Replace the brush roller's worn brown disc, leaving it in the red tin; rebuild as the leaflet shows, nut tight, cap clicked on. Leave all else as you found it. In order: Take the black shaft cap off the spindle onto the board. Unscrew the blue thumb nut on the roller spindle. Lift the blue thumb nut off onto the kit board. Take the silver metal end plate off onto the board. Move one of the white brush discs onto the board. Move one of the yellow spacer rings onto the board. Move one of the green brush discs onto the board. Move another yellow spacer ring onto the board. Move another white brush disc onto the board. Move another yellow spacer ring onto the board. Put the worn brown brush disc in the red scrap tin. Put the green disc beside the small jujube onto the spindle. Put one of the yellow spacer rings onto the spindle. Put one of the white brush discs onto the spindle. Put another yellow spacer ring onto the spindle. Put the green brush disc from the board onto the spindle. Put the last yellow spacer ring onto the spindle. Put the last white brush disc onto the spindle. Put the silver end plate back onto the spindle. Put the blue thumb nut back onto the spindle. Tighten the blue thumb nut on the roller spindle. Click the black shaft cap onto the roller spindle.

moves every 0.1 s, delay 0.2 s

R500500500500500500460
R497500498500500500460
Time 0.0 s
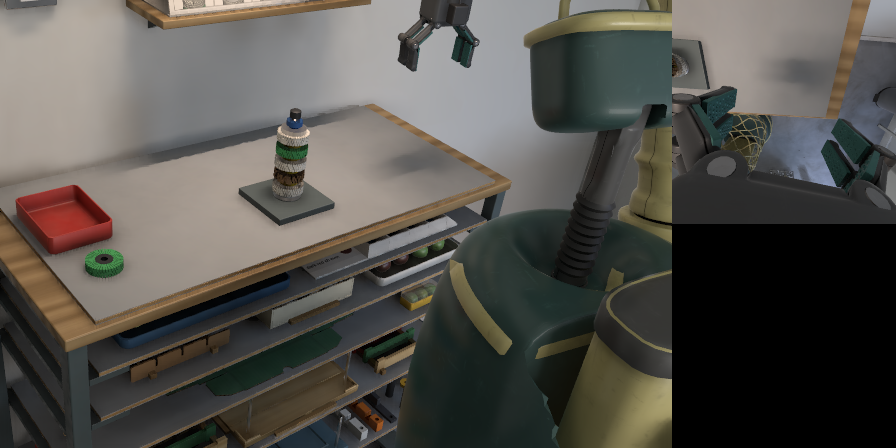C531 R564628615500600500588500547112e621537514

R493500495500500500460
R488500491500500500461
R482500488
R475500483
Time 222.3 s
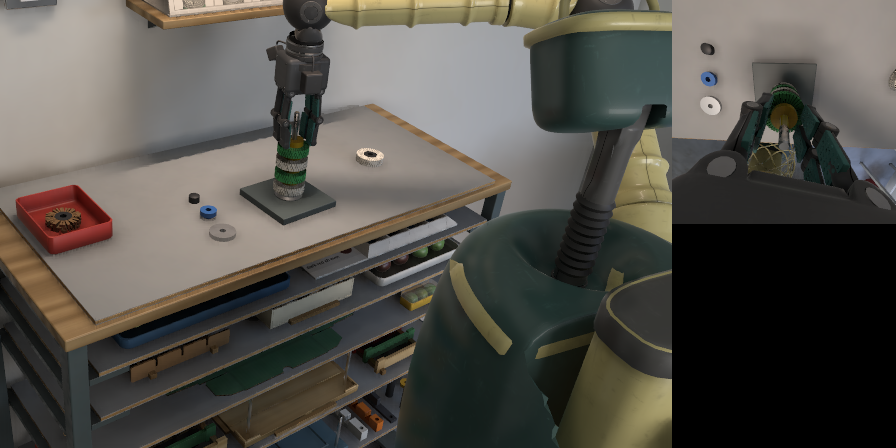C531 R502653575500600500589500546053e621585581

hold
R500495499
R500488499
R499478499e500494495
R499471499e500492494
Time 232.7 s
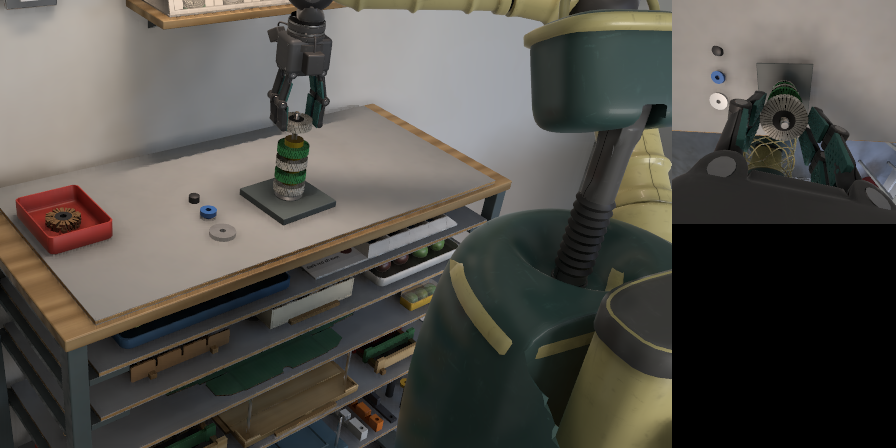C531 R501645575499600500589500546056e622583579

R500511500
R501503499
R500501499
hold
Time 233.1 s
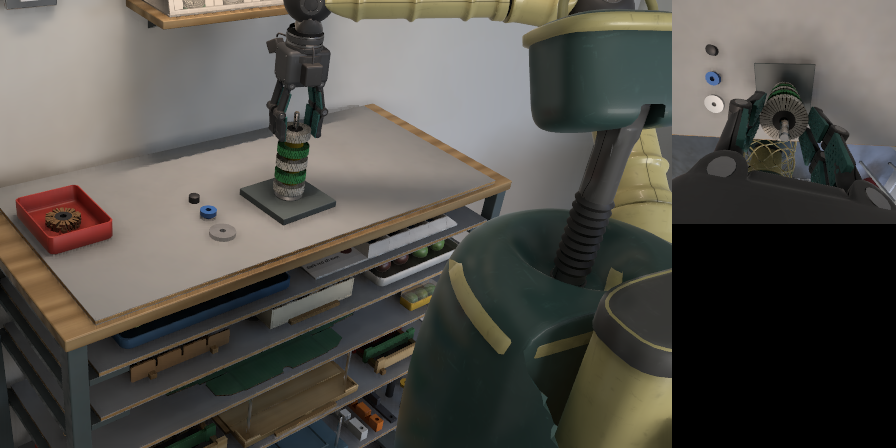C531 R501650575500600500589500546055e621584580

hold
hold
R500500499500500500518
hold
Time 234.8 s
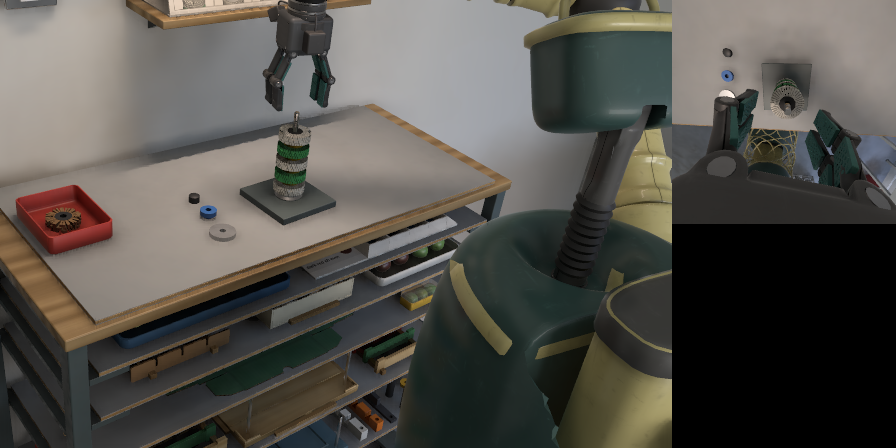C531 R499633571500600500589500546074e619578575

R472501460500500500500e471492485
R473500459e471493484
R474500460e471494484
R476504463e473496486
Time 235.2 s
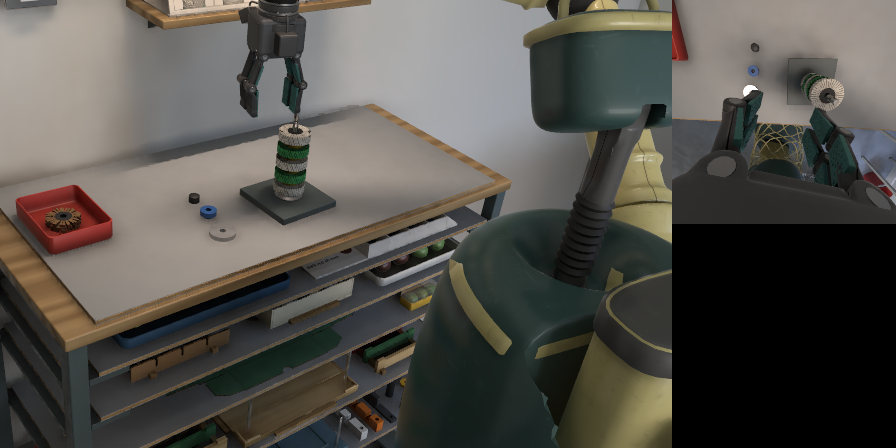C531 R489633557501600500589500546064e610576571

R479510468e476498489
R484517477e481502494
R489523485e486506499
R494532492e490509504
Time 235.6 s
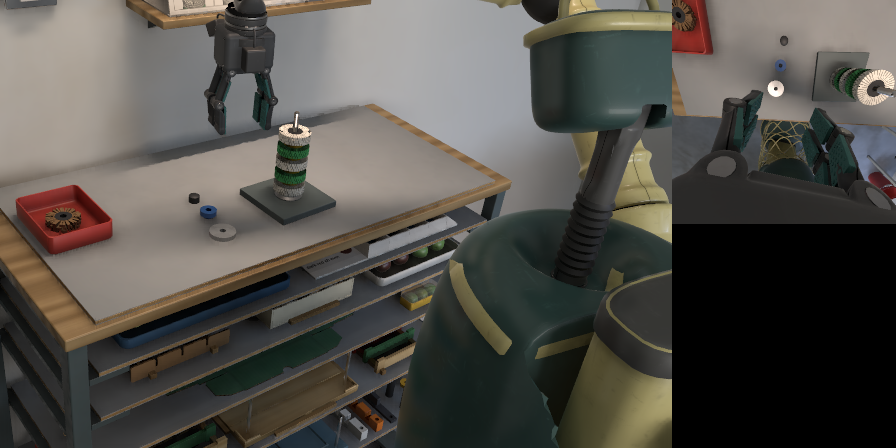C531 R478636543501600500589499546064e597573565

R497538497e493511507
R499542498e494513509
R500543499e494514509
R501543499e494514509
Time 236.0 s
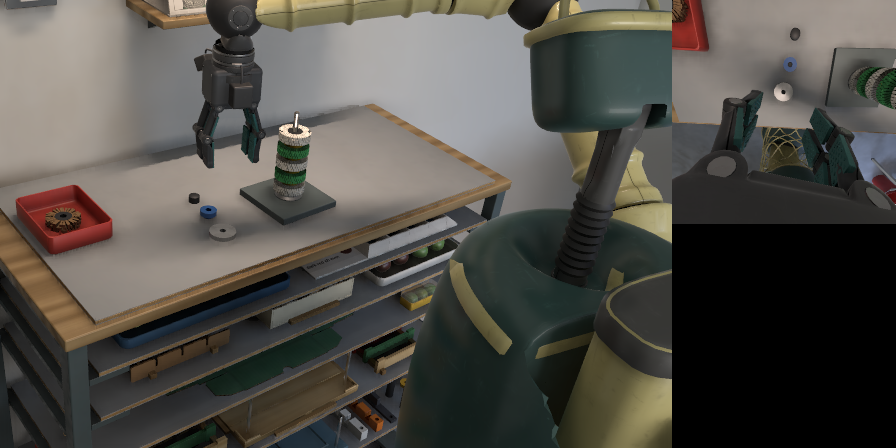C531 R476650540500600500589500546064e592577566

R501542500e493514509
R501538500e493512507
R501532499e494511505
R500523498e495508503
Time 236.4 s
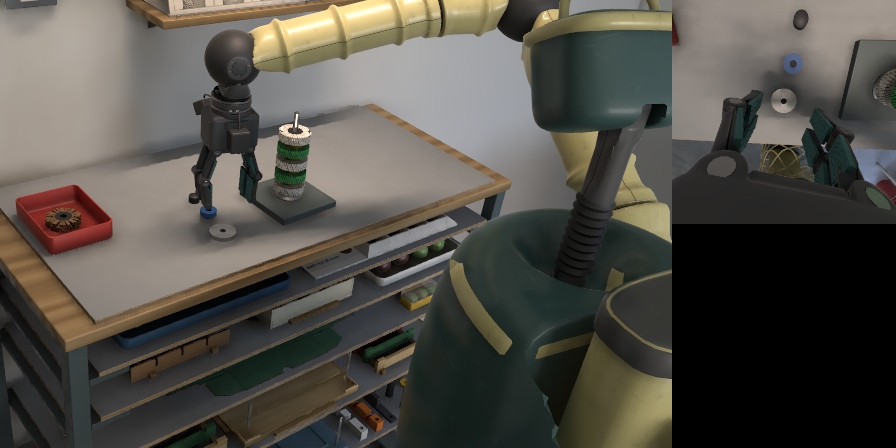C531 R476669540500600500589500546064e589583570

R500513499e497505502
R500506500e498502501
R500502500e500501501
hold
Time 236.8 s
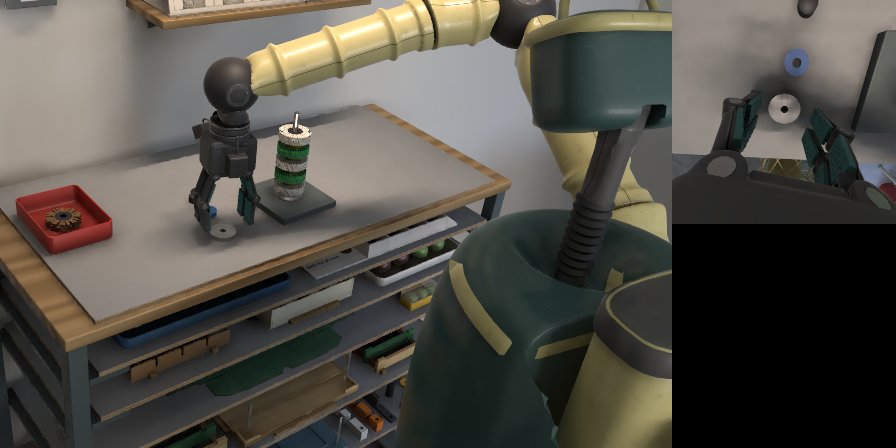C531 R476678539500600500589500546064e587587571

hold
R500503501
R499506501
R499509502
R499510502
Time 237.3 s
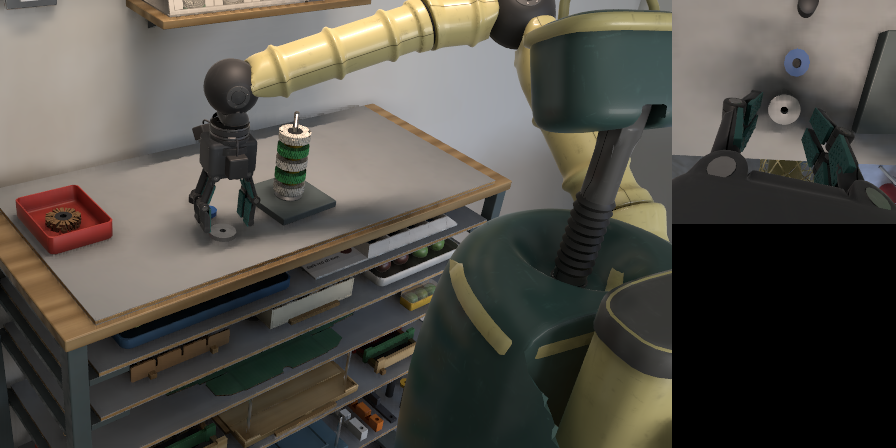C531 R476679540500600500589500546064e586587572

R499509501
R499507500
R499504500
hold
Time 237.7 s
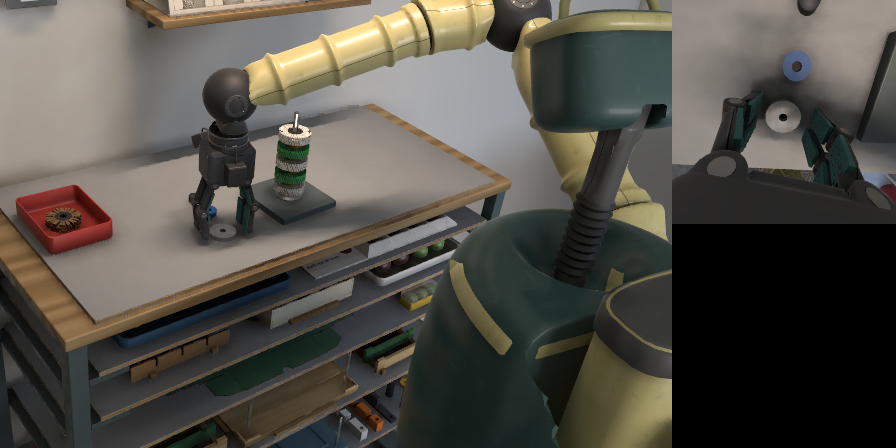C531 R475683540500600500589500546064e585589572

hold
R500500500500500500472
hold
hold
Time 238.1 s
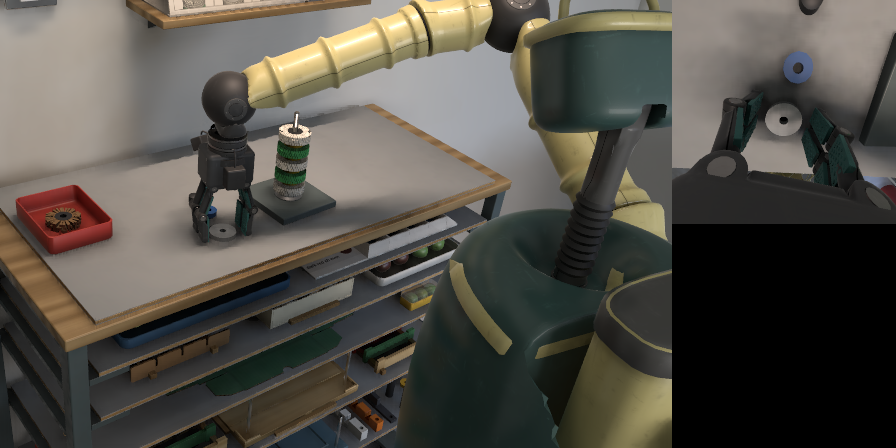C531 R475684540500600500589500546063e585589572

hold
hold
R500500500500500500492
hold
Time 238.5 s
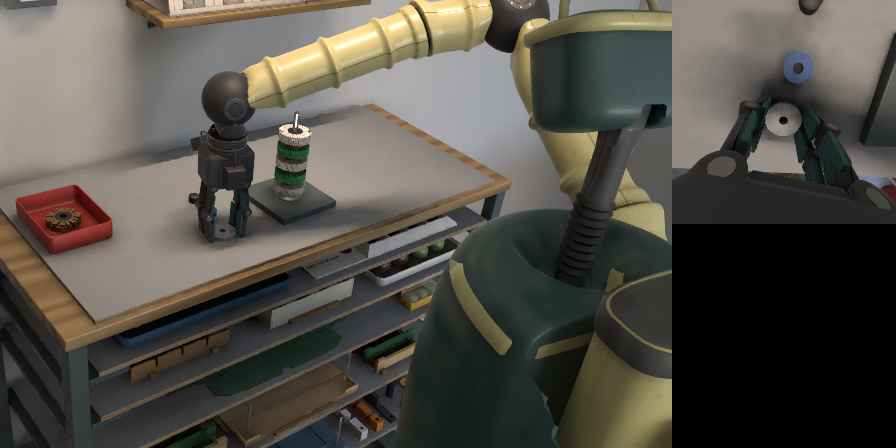C531 R475684540500600500589500546042e585589572

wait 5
R500495500e502500501
R500488500e503498500
R500482499e504494498
R499477499e505492497
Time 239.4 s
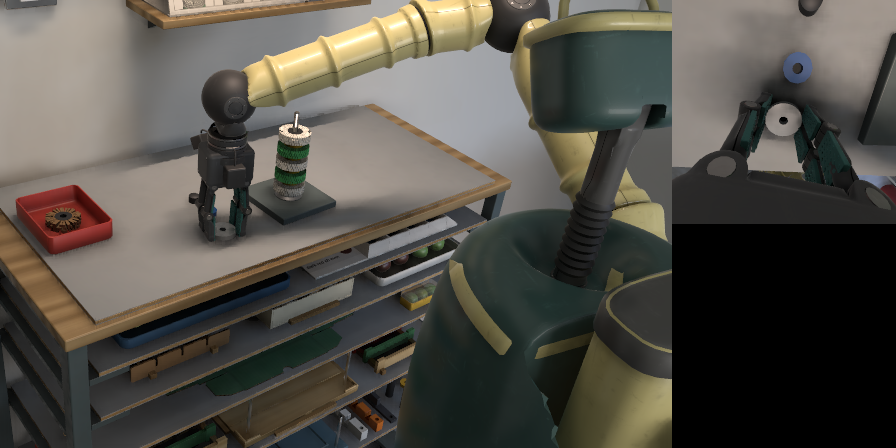C531 R475682540500600500589500546042e586589572

R500470499e507489495
R500464499e508487494
R500457499e509485492
R500453499e509484491
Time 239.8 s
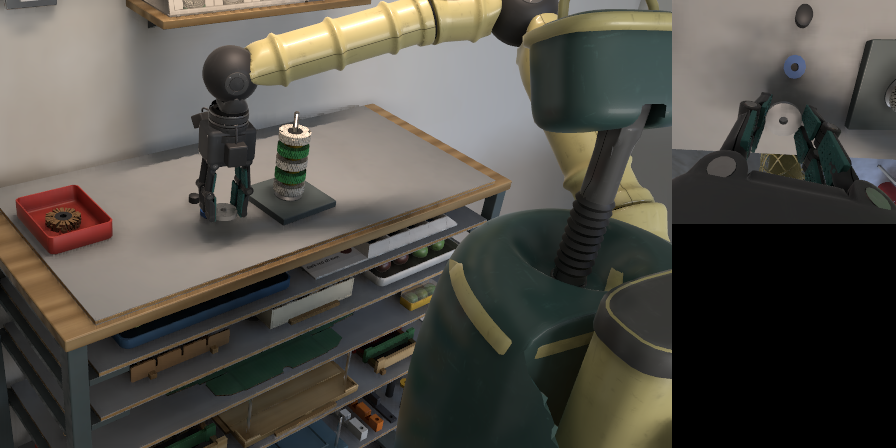C531 R475671540500600500589500546042e587585571

R500451499e508484490
R501450499e508484490
R502453501e508486491
R504457506e509488493
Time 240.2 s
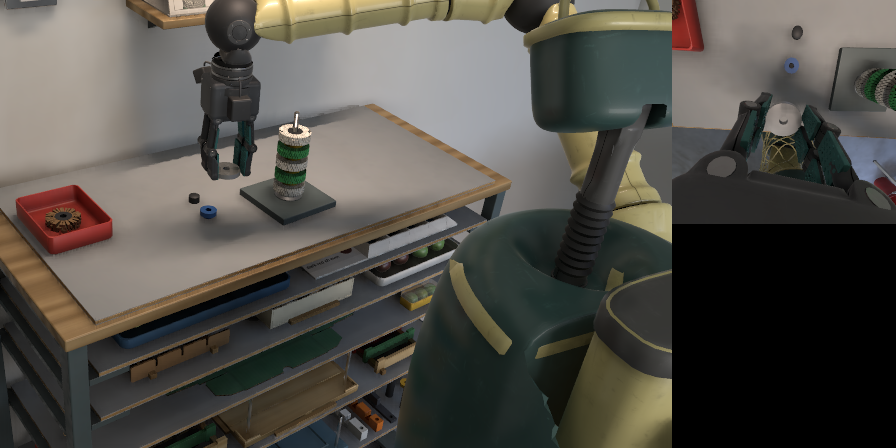C531 R475648540500600500589500546042e592577566

R508466513e513492498
R513475521e517496504
R519485530e523500510
R524492537e528503514
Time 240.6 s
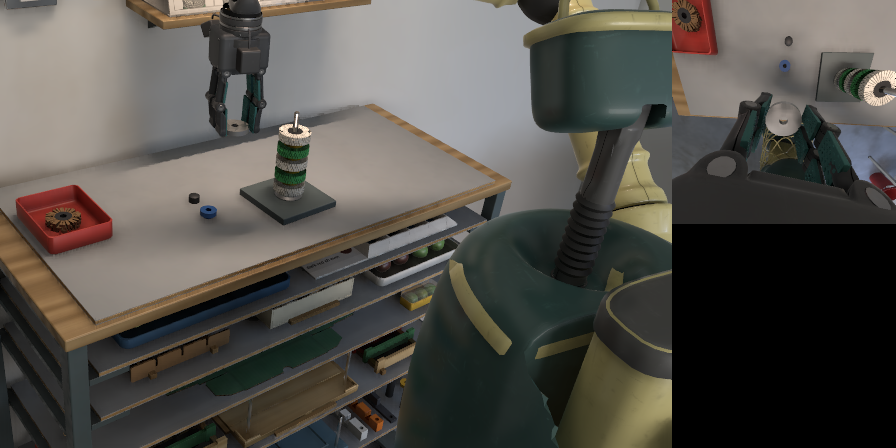C531 R479633545500600500589500546042e598573565

R527497540e530506516
R527500541e530507516
R527500539e529507515
R526500536e528507513
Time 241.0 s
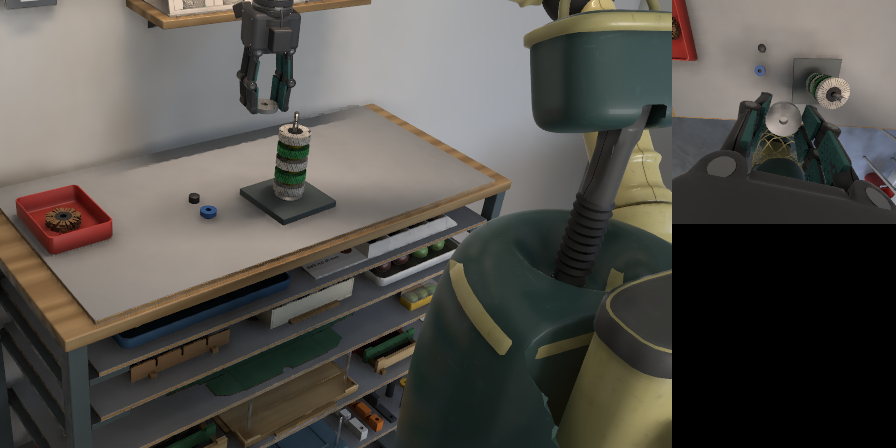C531 R489631559500600500589500546042e607575569

R521501529e522506509
R514504520e515505507
R507506511e508504505
R503508505e504503503
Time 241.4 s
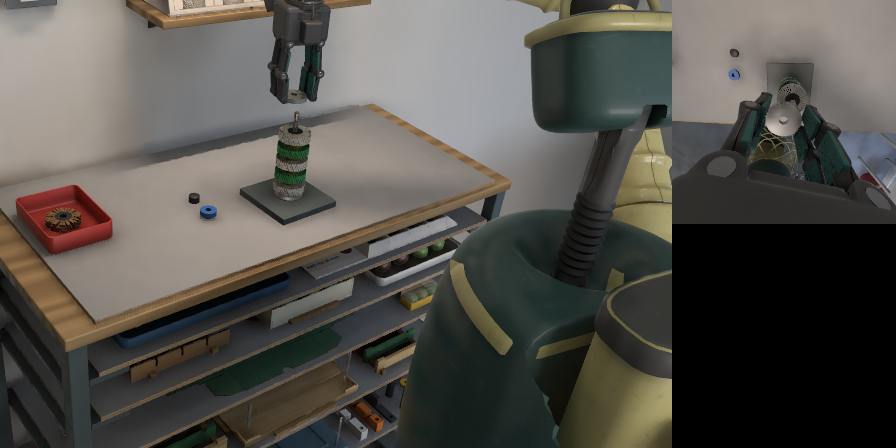C531 R500631574500600500589500546042e620578575

R501509502e501503502
R500509500e500503502
R500506500e500502502
hold
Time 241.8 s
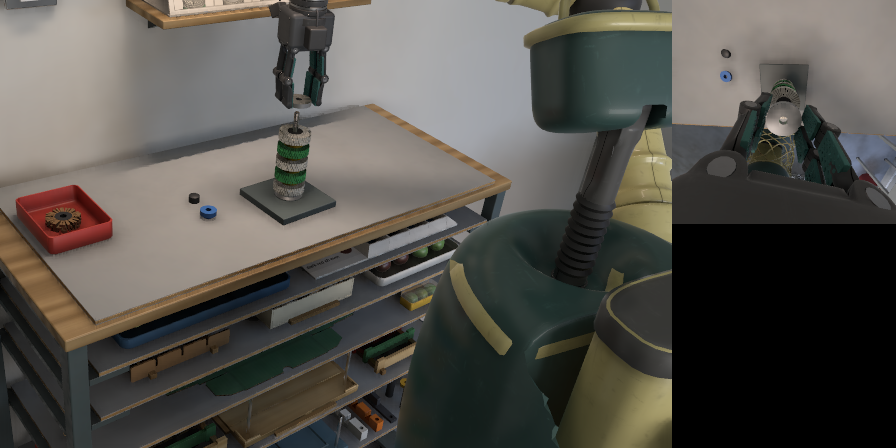C531 R501635575500600500589500546042e621579576

hold
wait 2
R500502499
R500504498
R499506499
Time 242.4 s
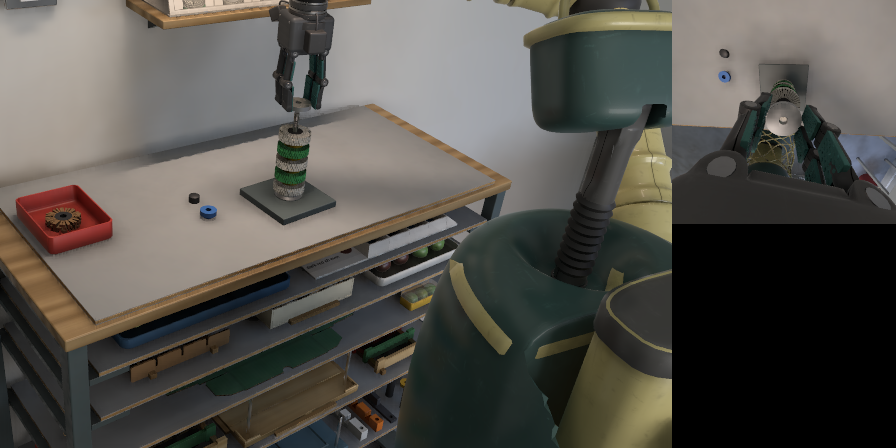C531 R501636575500600500589500546042e621580577

R499506500
R499506500
R500505499
R500503499
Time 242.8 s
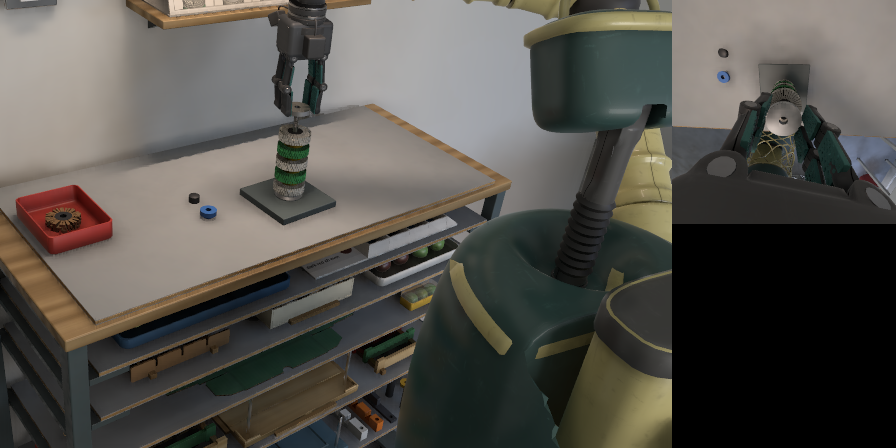C531 R501638575500600500589500546042e621580577

hold
hold
R500504499
R500508499
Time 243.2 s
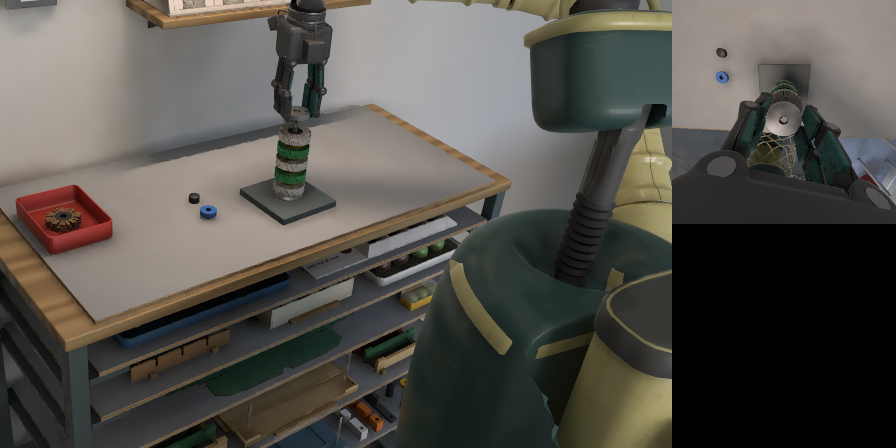C531 R501640575500600500589500546042e621581577

R500511500e500506504
R499511499e500506505
R499510499e500504504
R500508499e500503502
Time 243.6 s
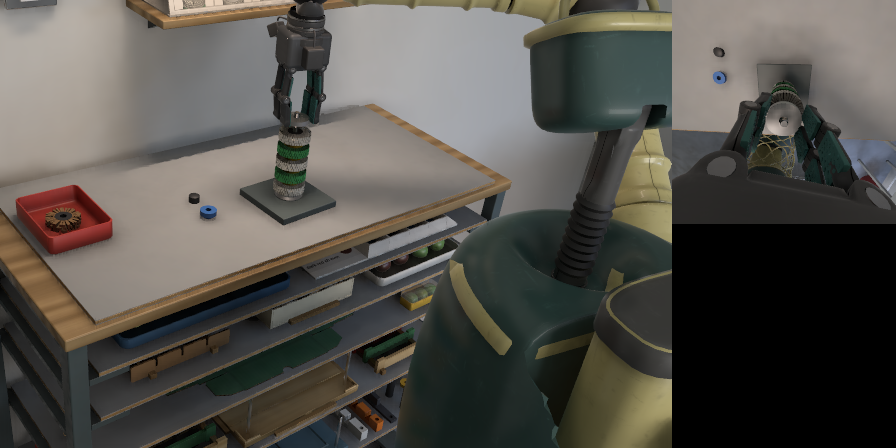C531 R501643575500600500589500546042e621582578

R500507499e501503502
R500507499e500503502
hold
hold
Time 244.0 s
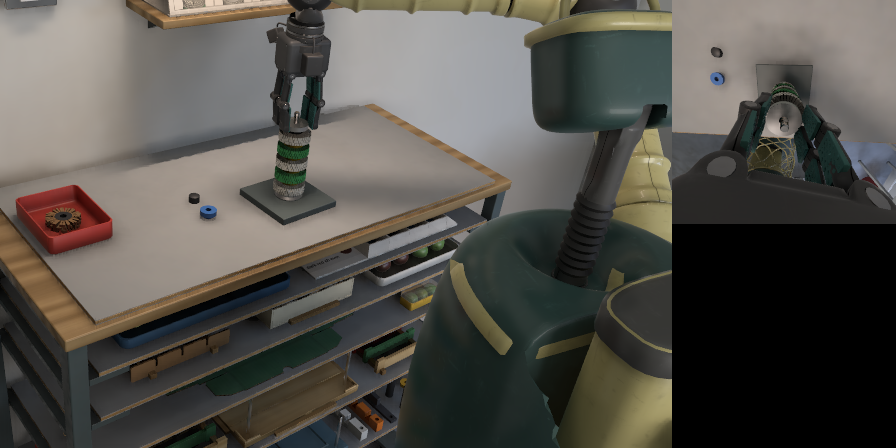C531 R501645575500600500589500546042e621583579

R500504499
R500502499
R501499499
R501497499
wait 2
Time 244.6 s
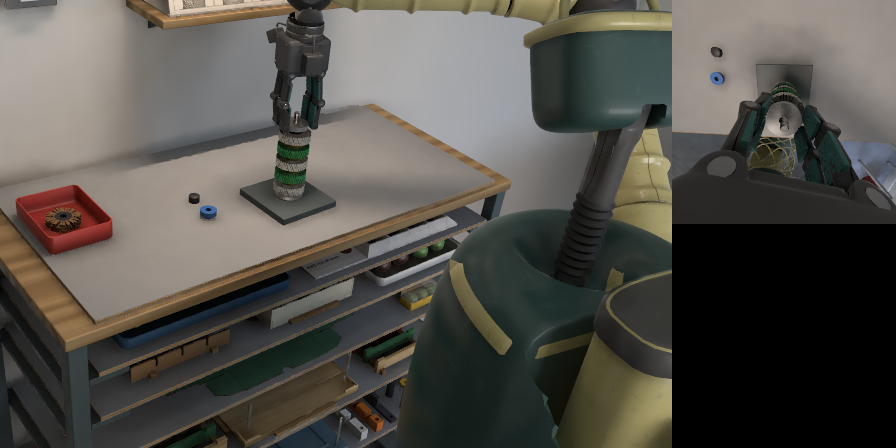C531 R501645575500600500589500546042e621583579

hold
R501501500
R501503500
R500504500
R500504500
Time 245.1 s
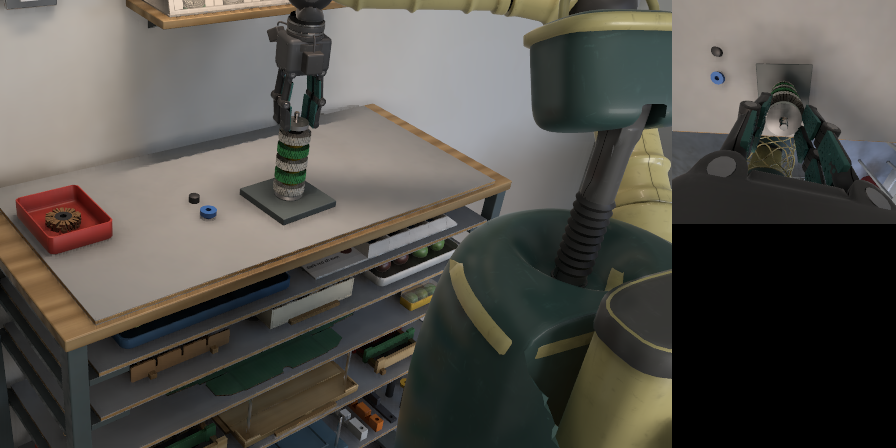C531 R501645575500600500589500546042e622583579

R500506500
R500507500
hold
hold
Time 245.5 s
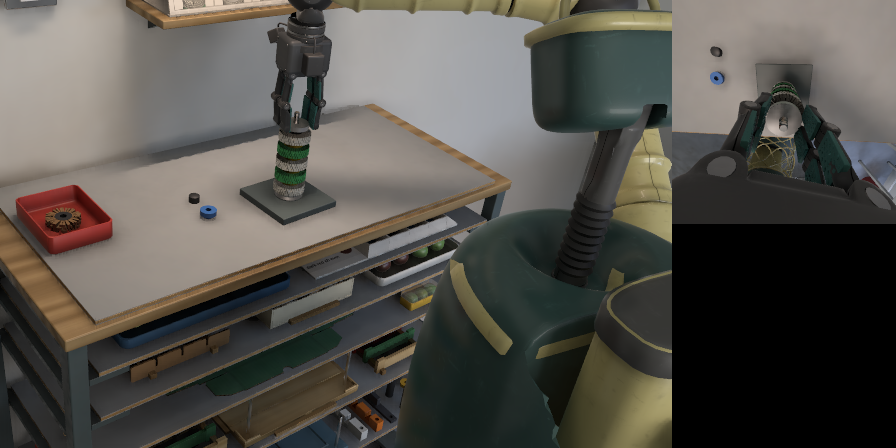C531 R501645575500600500589500546042e622583579

R500505500
R500503500
R500502500
hold
R500501501
hold
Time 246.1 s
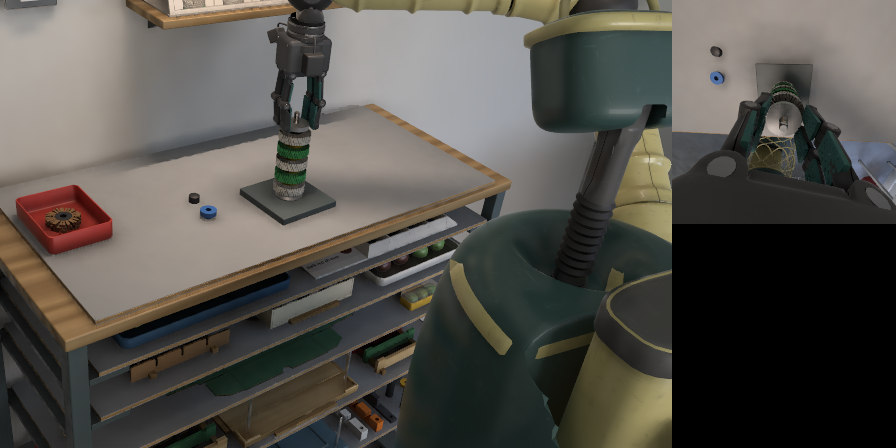C531 R501645575500600500589500546042e621582579

hold
R499502501
hold
R499503500e500503502
Re501503502
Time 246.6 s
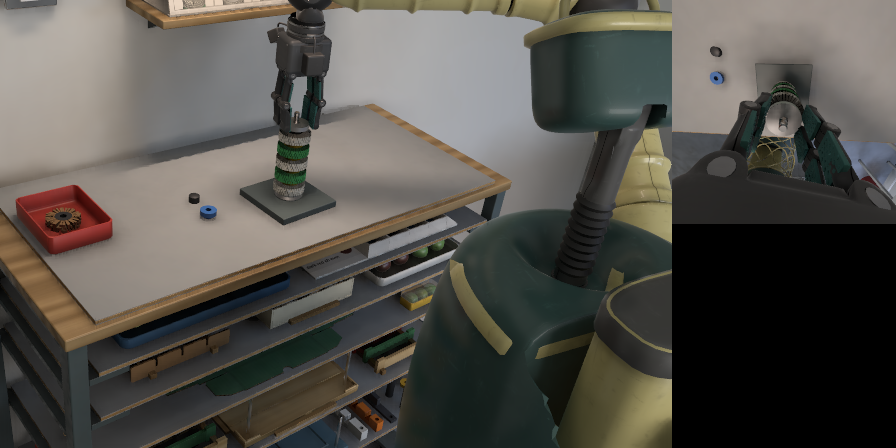C531 R501646576500600500589500546042e621582579

hold
hold
R500501499
R500503499
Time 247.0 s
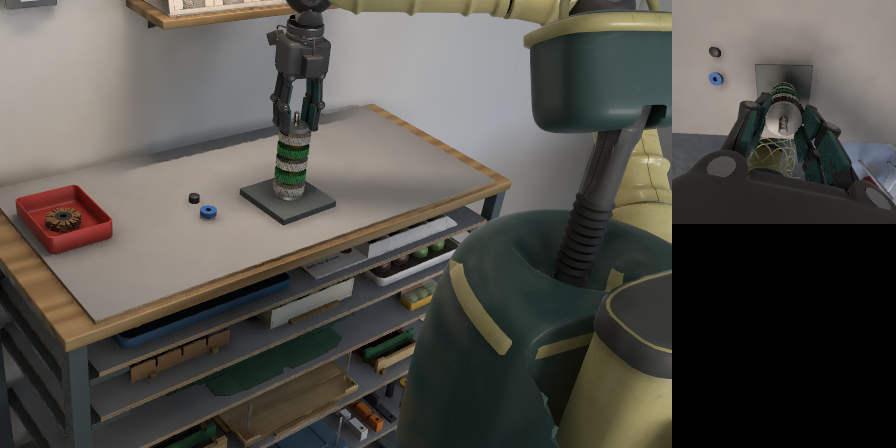C531 R501646576500600500589500546042e621583579

hold
hold
hold
R500500500500500500522
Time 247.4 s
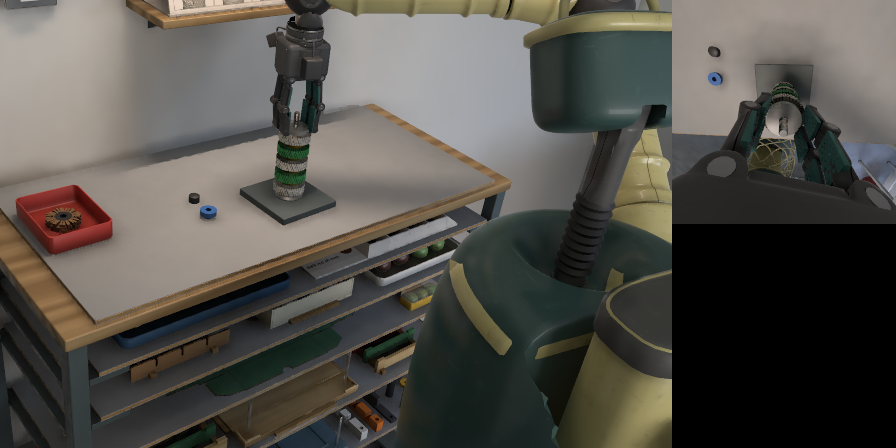C531 R501647575500600500589500546042e621584579

hold
hold
hold
hold
hold
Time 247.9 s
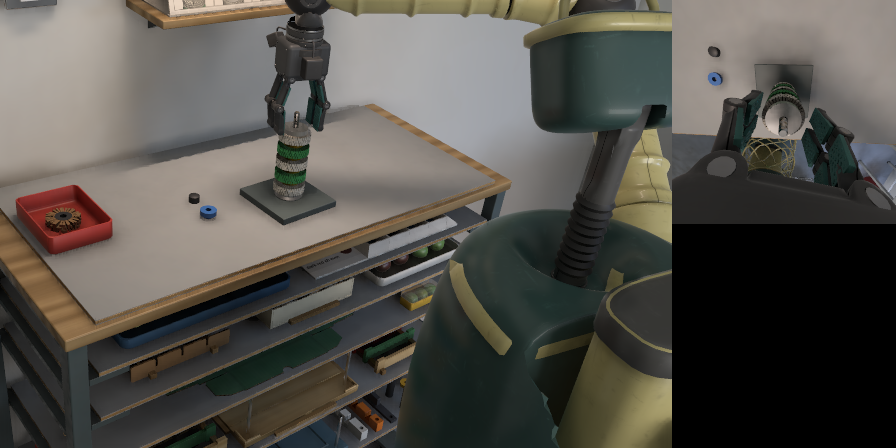C531 R501647576500600500589500546064e621584579

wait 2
R500495499500497500500
R500488499500494500500
R500481499500490500500e501498499
R500477499501487500500e500499500
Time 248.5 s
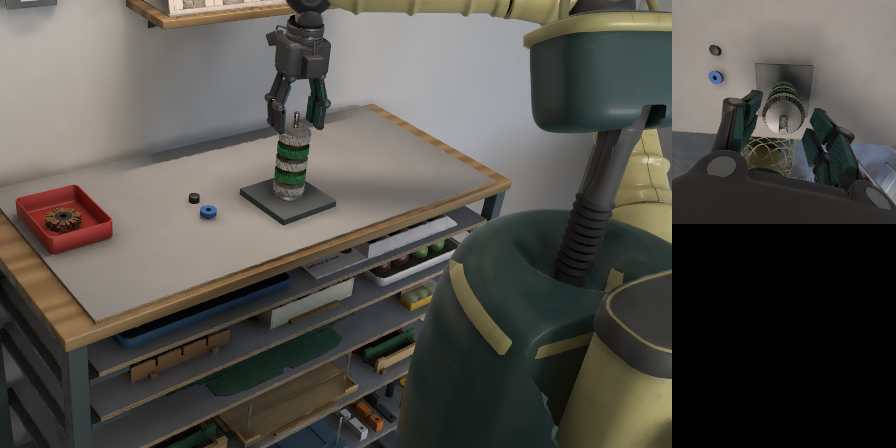C531 R501646575500600500587500549064e621583579

R499479499500485500500
R498484499500484500500
R496489498500484500500
R495491497500483500500e494505502
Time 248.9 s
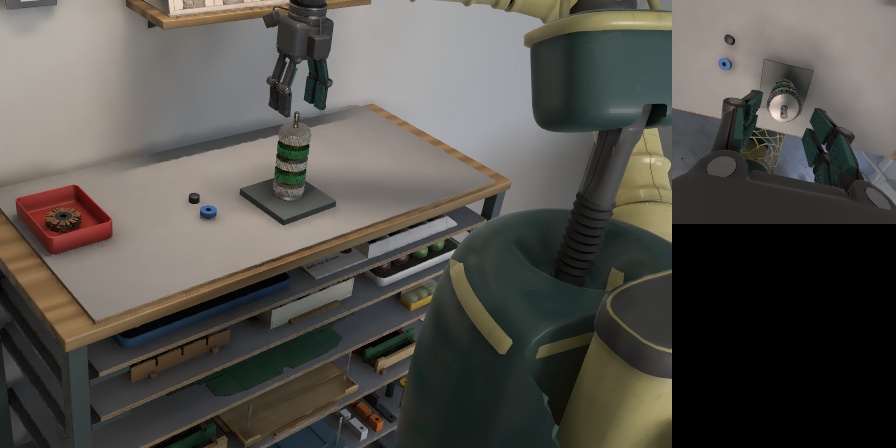C531 R501637575500600500576500565064e621583579

R493493495500483500500e492506503
R491495493500483500500e489505502
R488497491500483500500e486504501
R486500490500483500500e484505500
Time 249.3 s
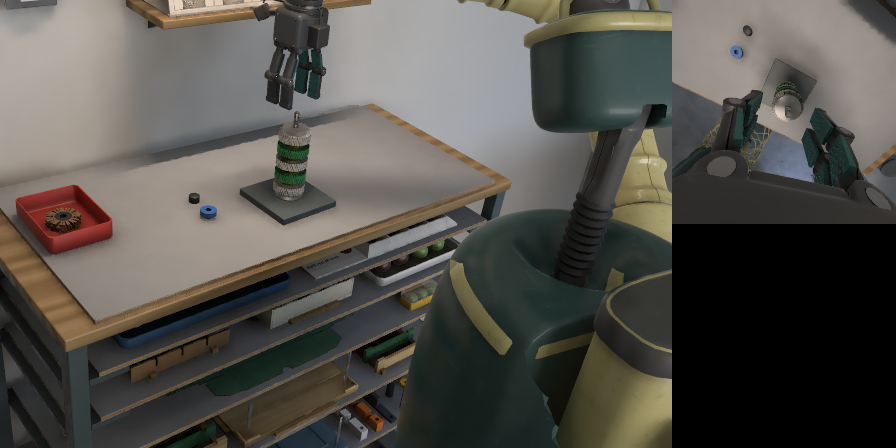C531 R499633574500600500557500582064e619584580

R485500489500483500500e483505499
R485500489500482500500e482506499
R485499489500482500500e483506500
R485500490500483500484e483505499
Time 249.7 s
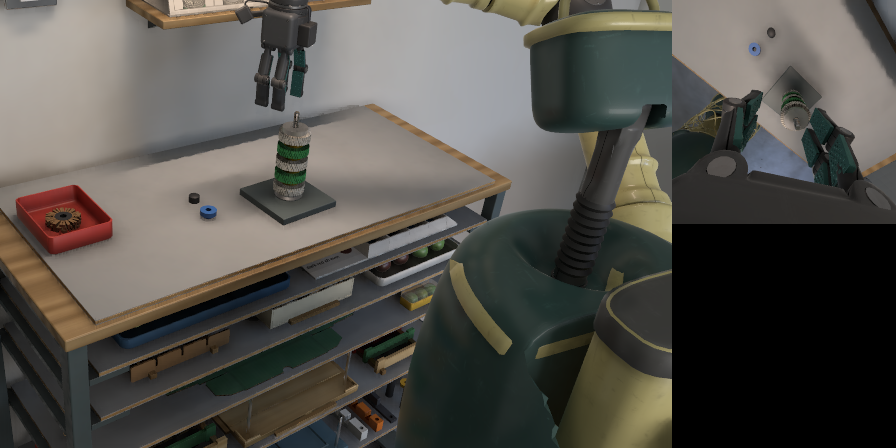C531 R492633569500600500533500594064e613586580

R485501490500483500500e483505499
R485500490500483500500e483506499
R484500489500483500500e483506498
R484501489500483500500e483506498
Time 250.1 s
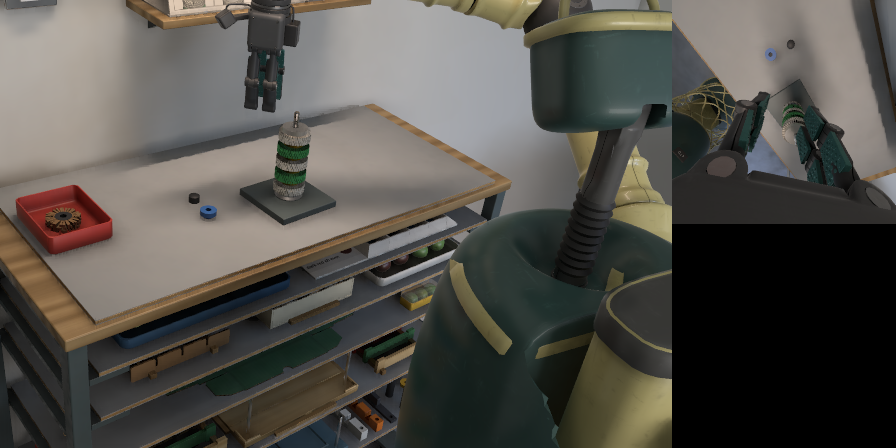C531 R486633565500600500507500600048e605589580

R484500489500482501500e483506497
R485499490500483501500e484506497
R486501490500483500500e483506497
R485502490500483500500e484506497
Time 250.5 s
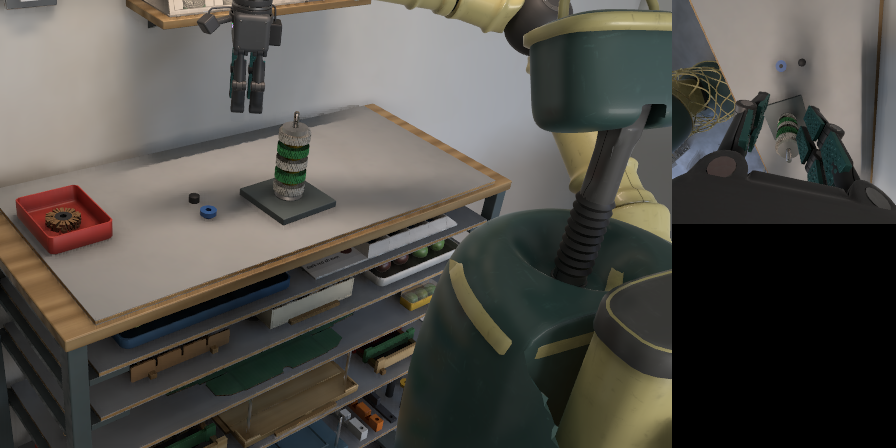C531 R478633561500600500478500598048e596592579

R486503491500483500500e485507498
R488504491500482500500e486508499
R490506493500483500500e489508500
R491507493501483501500e490509500
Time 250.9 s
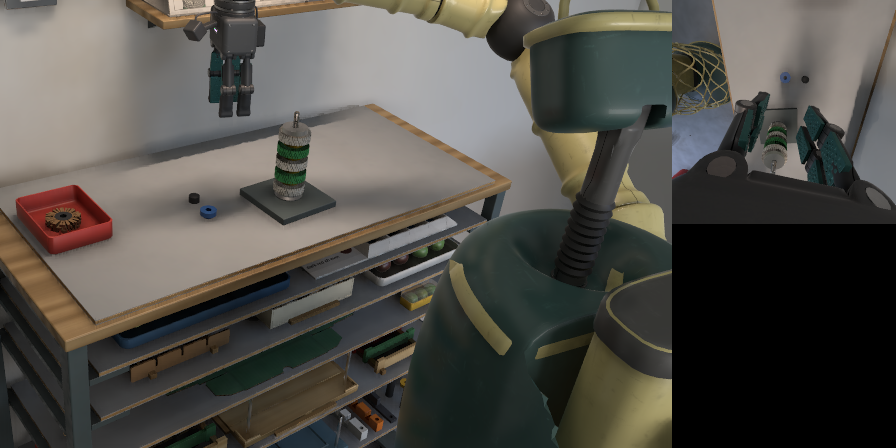C531 R472634557500600500456500590048e590594578

R492509494500483501500e491510501
R494511495500482500500e492511503
R495513496500483500500e493511504
R495514496500483500500e494512504
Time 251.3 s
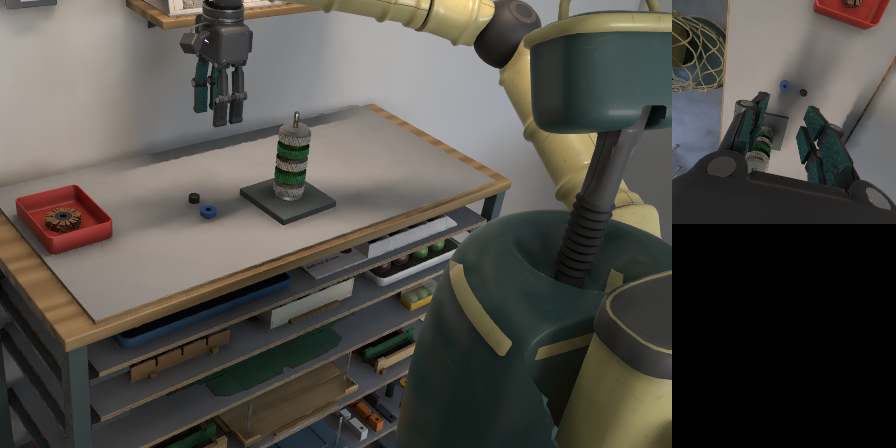C531 R468638555500600500432500573048e585599579

R497516497500483500500e495513504
R498517498500482500500e497513505
R499518499500482500500e498514507
R500519500500483500500e499515507
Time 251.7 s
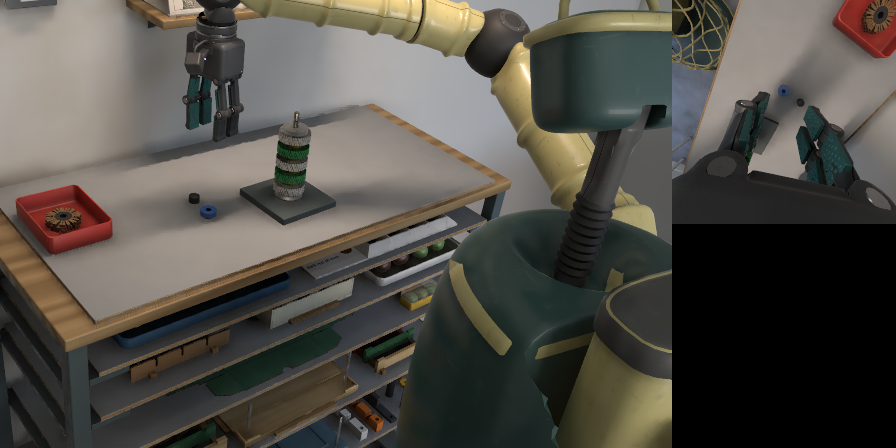C531 R467644553500600500417500556048e583603580

R500520501500483500500e499515507
R500520500500483500500e499515507
R500519500500483500500e499514506
R500519499500482500500e499514506
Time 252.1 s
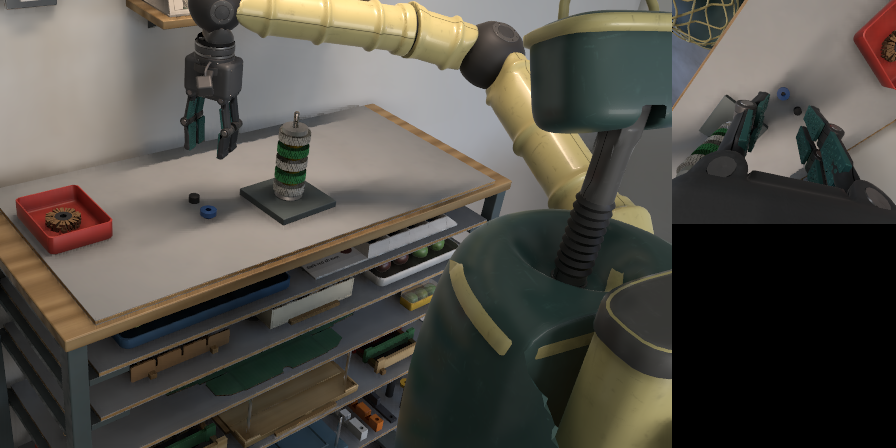C531 R467652554500600500405500532048e582610583

R500518500500483500500e500514506
R500518500500483500500e500514505
R501519500500483500500e500515505
R501519500500483500500e500514505
